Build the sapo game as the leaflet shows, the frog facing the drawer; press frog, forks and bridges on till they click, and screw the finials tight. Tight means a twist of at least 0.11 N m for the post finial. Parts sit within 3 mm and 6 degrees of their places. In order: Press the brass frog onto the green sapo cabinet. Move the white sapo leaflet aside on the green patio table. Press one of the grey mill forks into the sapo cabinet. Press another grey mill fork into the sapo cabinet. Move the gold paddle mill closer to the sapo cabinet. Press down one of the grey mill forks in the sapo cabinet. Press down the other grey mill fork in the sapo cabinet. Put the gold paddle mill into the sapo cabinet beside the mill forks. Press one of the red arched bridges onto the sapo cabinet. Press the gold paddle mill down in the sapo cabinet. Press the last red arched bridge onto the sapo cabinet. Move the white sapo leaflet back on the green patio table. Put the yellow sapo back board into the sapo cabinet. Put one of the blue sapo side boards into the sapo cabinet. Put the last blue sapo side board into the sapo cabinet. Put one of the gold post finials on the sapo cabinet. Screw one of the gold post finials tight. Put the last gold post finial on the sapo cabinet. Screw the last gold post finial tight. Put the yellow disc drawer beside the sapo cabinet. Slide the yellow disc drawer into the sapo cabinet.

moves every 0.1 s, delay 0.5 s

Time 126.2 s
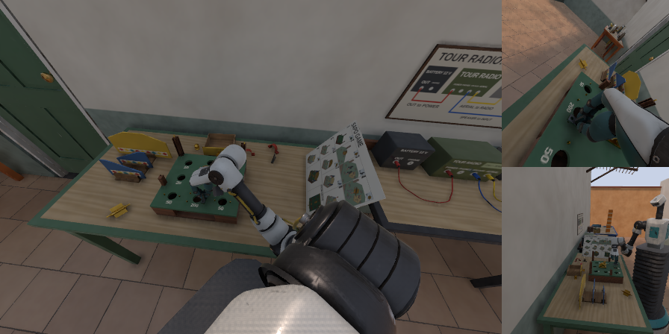C548 R459632335495600500401495512001t516537624i524554625m507552626r490543556l478541551e533627287 E454546

R499501500504495499500
R498500501504495499500
hold
hold
hold
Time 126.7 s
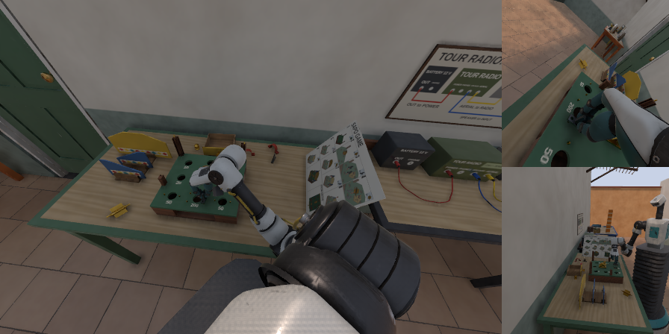C548 R459632335495600501401495509001t516537624i524554625m507552626r490543556l478541551e533627287 E454546

hold
R498499499499499500500
R497499500
R498500501
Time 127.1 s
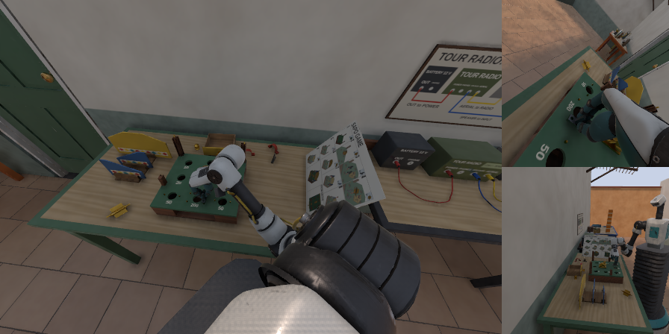C548 R459633336496600505400495503001t516537624i524554625m507552626r490543556l478541551e532627287 E454546

R499501500500500499500
R499502499
R499502499
R499503499
R500504498
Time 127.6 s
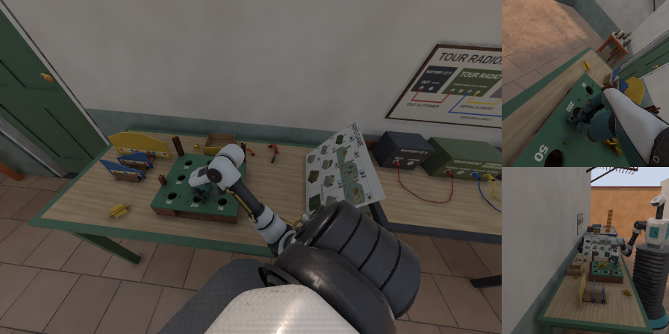C548 R458633336496600504400496502001t516537624i524554625m507552626r490543556l478541551e531627287 E454546

R500504498
R501505498
R500499499500500500500
R500498499
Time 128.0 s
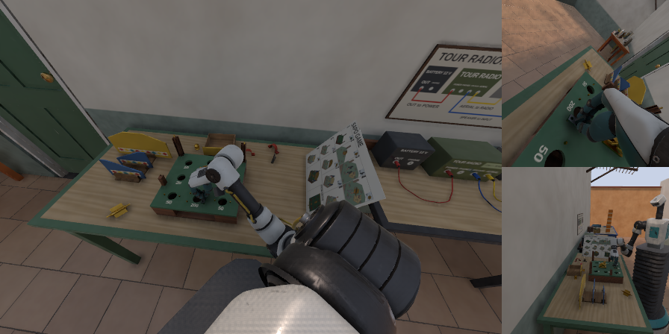C548 R458635337496600504400496502001t516537624i524553625m507552626r490543556l478541551e530627287 E454546

hold
hold
hold
hold
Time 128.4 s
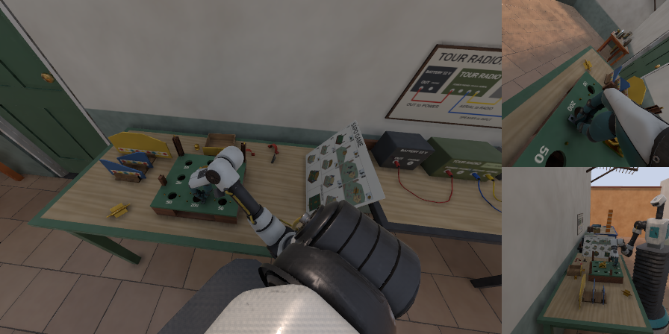C548 R458635337496600504400496502001t515537624i524553625m507552626r490543556l478541551e531627287 E454546

hold
R500498499499500500500
R500497499498500500500
R500497500
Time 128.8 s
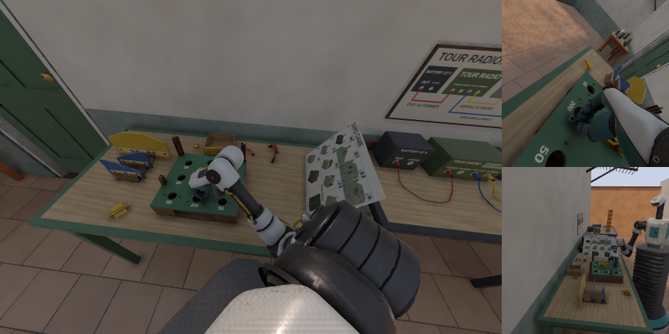C548 R458635337496600504400496502001t516537624i524553625m507552626r490543556l478541551e531627286 E454546

hold
R500500499
R500501498
R500502498
R499502499
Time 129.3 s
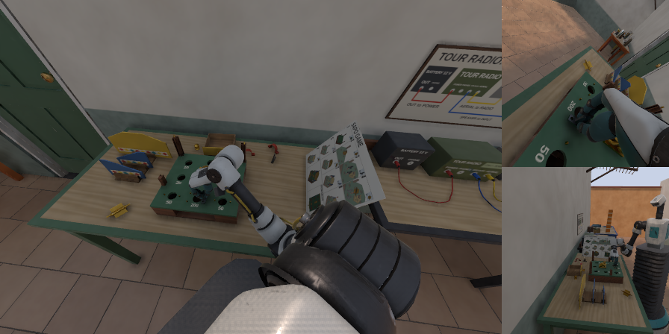C548 R458635337496600502400496503001t516537624i524553625m507552626r490543556l478541551e531627288 E454546

R499503500
R499503499
R499502499
hold
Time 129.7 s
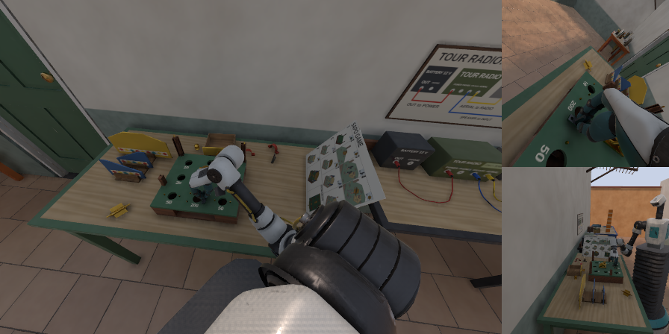C548 R458635336496600502400496503001t516537624i524553625m507552626r490543556l478541551e532627287 E454546

hold
R499499499t500516495i498495498
R498498499t500507498i499498499m499495498
R498498499t500499500i500501500m500501500
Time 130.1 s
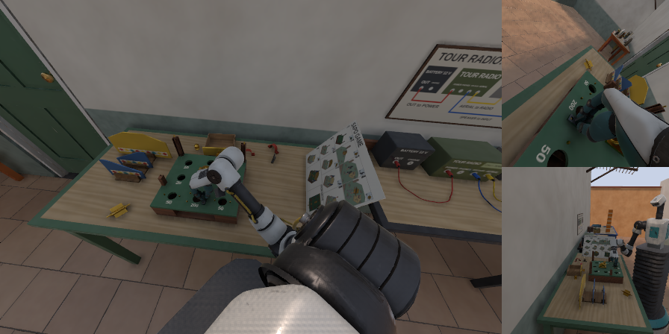C548 R458637337496600502400496502001t516537624i524553625m507552626r490543556l478541551e532627287 E454546

R499495499t500498500i501503500m500503500
R499483499t500497500i501505500m500505500
R500471503t500489499i500513500m500516499r500499502l501499502
R500464517500500499500t500485499i500514500m500516500r500498506l501498505
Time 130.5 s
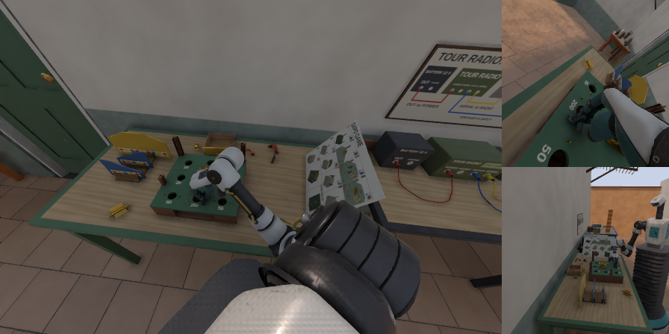C548 R458637336496600502400496502002t516536625i524553625m507552626r490543556l478541551e532627287 E454546

R502464533500501497500t500491499i499511500r500499504l500499504
R507467543500503498500t499498500r500497504l500499502
R514471544500504499500r500498504l500500502
R522474544501506500500m499500500
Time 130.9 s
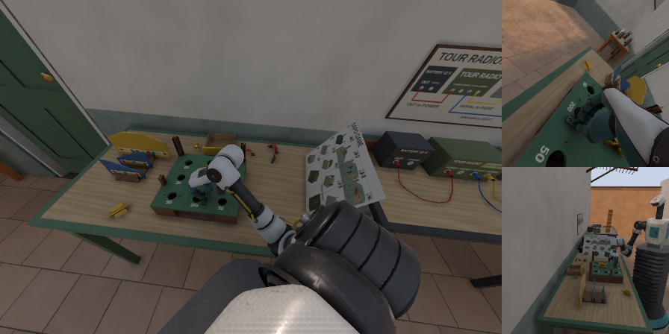C548 R458631337496600502400496503013t516531625i525559625m507558625r490543557l478541551e531626290 E454546

R526476542502507501500t500501500
R529476541502508502500r500501502l501500502
R530474539502508503500
R530471537503509503500
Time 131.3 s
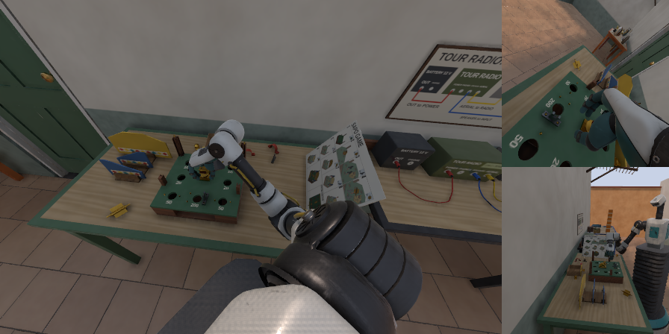C548 R462618353499600502400499506033t515522624i524570625m507570625r490540563l478539556e536615310 E454546

R530470535503509503500l500500501
R530470535502509503500
R531474536502508503500
R533491537501507502500
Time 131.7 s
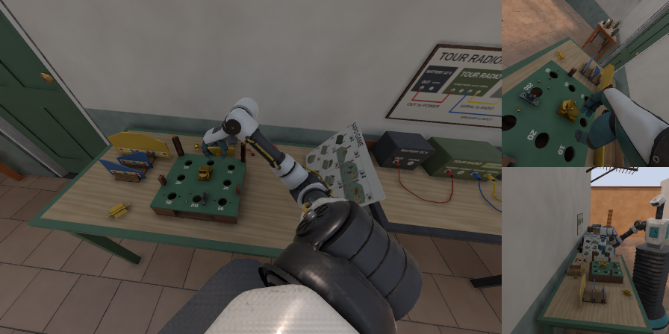C548 R473608370497600505401496516032t515523624i524570625m506570626r490540566l479539558e553598322 E454546

R535510536500504500500
R535524533499502499500
R533530528498501498500
R532533525498501497500
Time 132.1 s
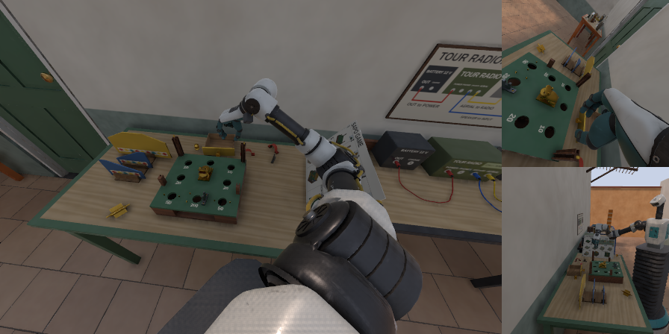C548 R485597385494599508404492528032t515523624i524570625m506570626r490540566l478539559e568579327 E454546

R533534523498501498500
R535535520498501498500
R537535516499501498500
R537537511499501498500
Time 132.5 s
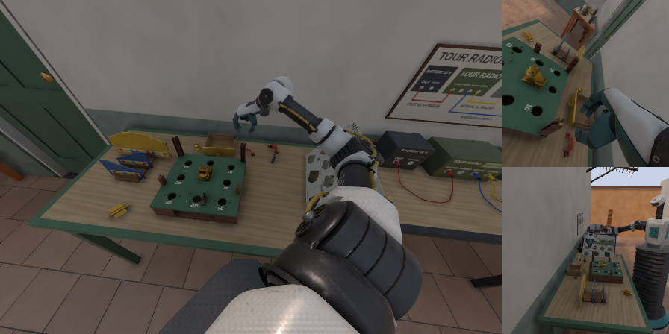C548 R500605399495600507406493532032t515523624i524570625m506570626r490540566l478539559e571574326 E454546

R538539508498501498500
R537538504
R535536502498500498500
R531530499
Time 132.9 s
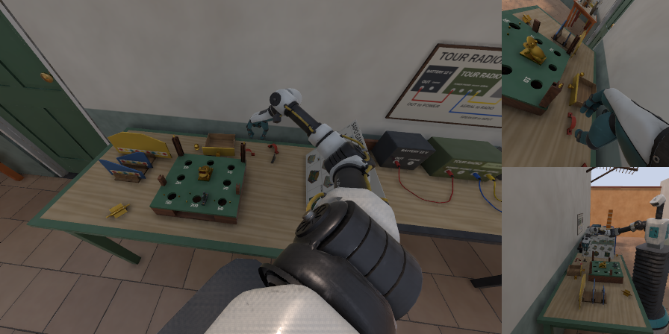C548 R514620408497600504406496534032t515523624i524570625m506570626r490540566l478539559e569579326 E454546

R523523497499500499500
R513512496
R504503497
hold
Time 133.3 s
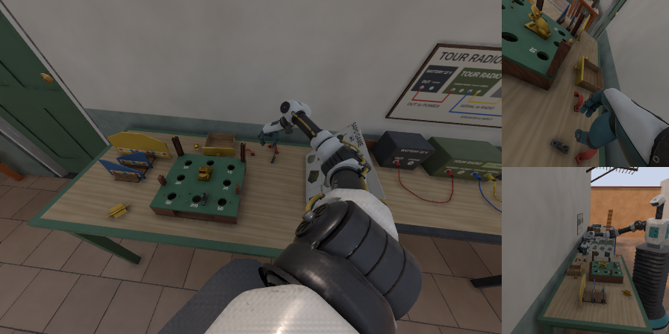C548 R530637411499600501406499535032t515523624i524570625m506570626r490540566l478539559e567582326 E454546

hold
hold
hold
hold
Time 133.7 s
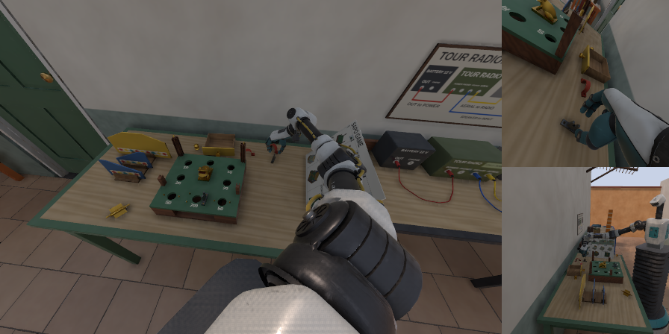C548 R536644411500600500406500535032t515523624i524570625m506570626r490540566l478539559e566583326 E454546

R500497497
hold
hold
R500497498
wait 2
R499503498500503500500
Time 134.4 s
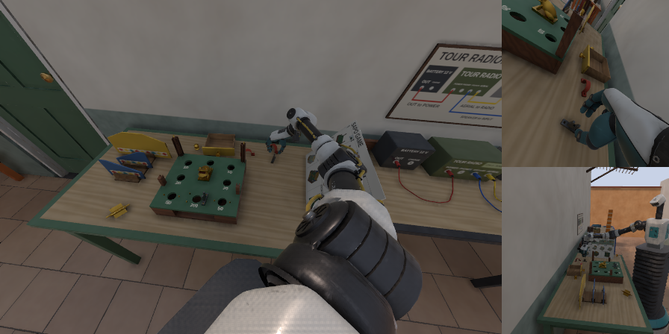C548 R536643410500600500406500535032t515523624i524570625m506570626r490540566l478539559e566583326 E454546

R499508497500506500500
R498516497
R499521497
R498523497
R499520497
R499510498
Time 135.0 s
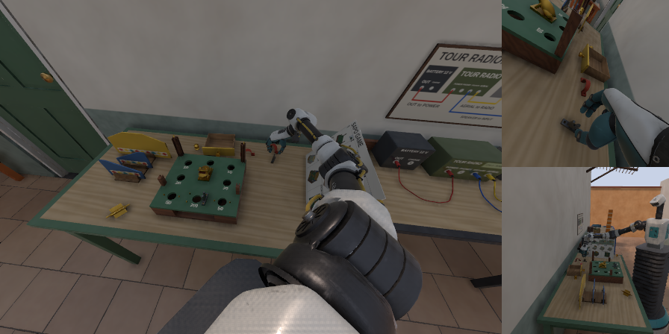C548 R536645410500600499408500538032t515523624i524570625m506570626r490540566l478539559e567584325 E454546

R500502498
hold
hold
hold
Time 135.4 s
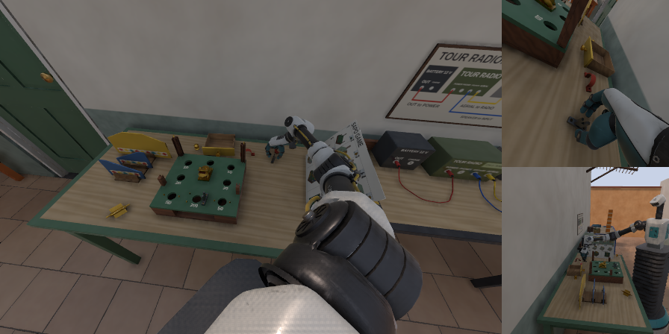C548 R536655410500600499408500539032t515523624i524570625m506570626r490540566l478539559e562588325 E454546

hold
R500498499
hold
R500498498
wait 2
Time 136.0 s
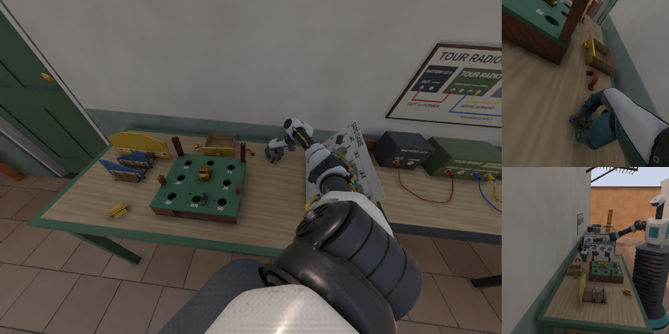C548 R536656410500600500408500539032t515523624i524570625m506570626r490540566l478539559e561589325 E454546

hold
Rt500505500i500495500m500495500
hold
Rt500505500i500495500m500495500
Rt500504500i500495500m500494500
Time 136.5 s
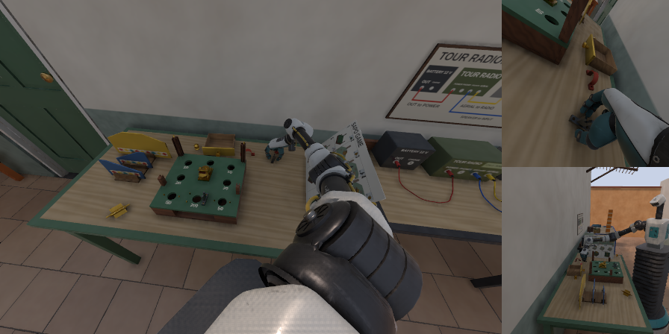C548 R536656410500600500408500539032t515523624i524570625m506570626r490540566l478539559e561589325 E454546

Rt500504500i500495500m500495500
Rt500504500i500495500m500494500
Rt500504500i500495500m500494500
Rt500504500i500495500m500494500
Rt500504500i500495500m500494500
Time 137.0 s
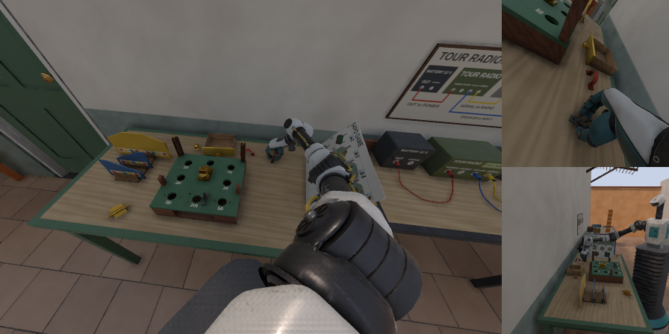C548 R536656410500600500408500539022t515528624i524565625m506565626r490540566l478539559e561589325 E454546

Rt500505500i500495500m500494499
Rt500505500i500495500
Rt500504498i500498499m500498498
Rt501510496i499496498m500495497r500500498l501500499
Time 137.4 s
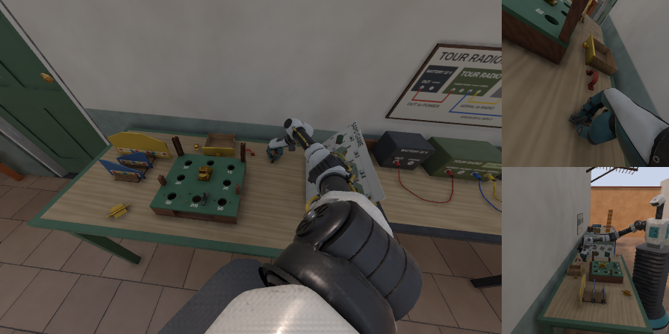C548 R536656410500600500408500539008t515534624i524558625m506556626r490540566l478539559e561589325 E454546

Rt501516494i498494497m499492496r500500497l501500497
Rt502517494i498493497m499492496
Ri498492497m499491496r500500497l501500498
Rr500500497l500500498
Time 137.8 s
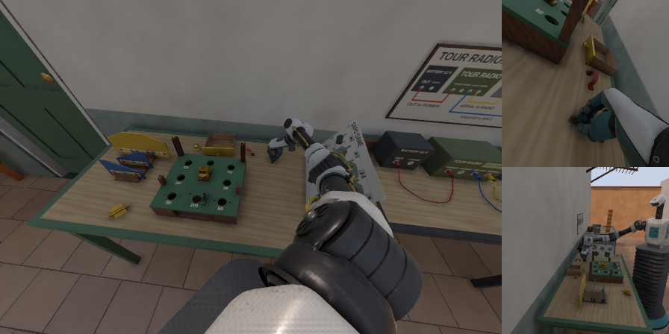C548 R536656410500600500408500539003t515536625i524554626m506553626r490540566l478539559e561588325 E454546

Rl500500498
R500490498r500500497l500500498
R500477498
R494466503498501500500t501516494r500501497l500501498
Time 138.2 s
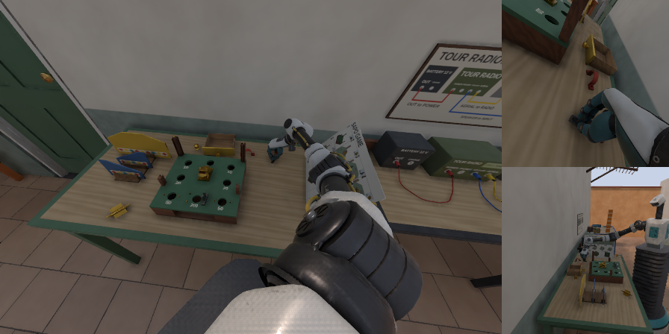C548 R536656410500600499408500539001t515537624i523554625m506553625r490540563l479540556e561589325 E454546

R483462511495504502500
R470463516492505503500
R463464513490505503500r500501498l500501499
R458463507490503502500
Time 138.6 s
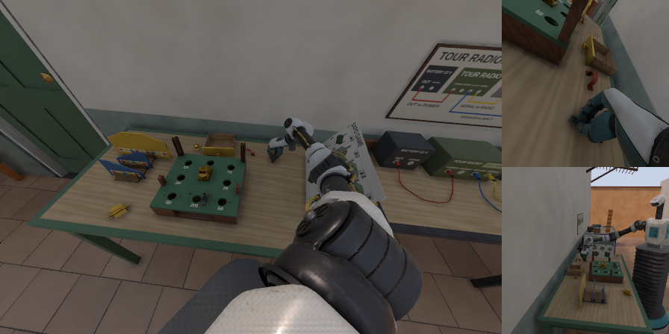C548 R536653410500600500408500539001t515537624i523554625m506552625r490540560l479540554e563587325 E454546

R459461502490501501500
R458463496492499501500r499501499l500501499
R455468490494497500500
R452476485497495498500
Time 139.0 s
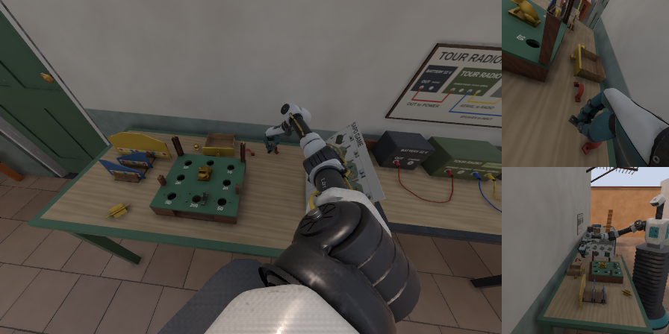C548 R526638416496599490411501545001t515537624i523554625m506552626r490541557l478541552e550583332 E454546

R449483483500493497500
R450491480501493497500
R452494476502493497500
R453494472502493498500
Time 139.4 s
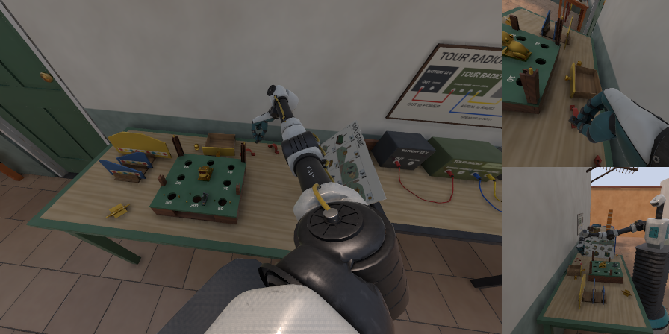C548 R509625415495597478410505544001t515537624i523554625m506552626r490542556l478542551e536578338 E454546

R456493469502493499500
R458492465502494500500
R461492462502494501500
R463492460502495501500
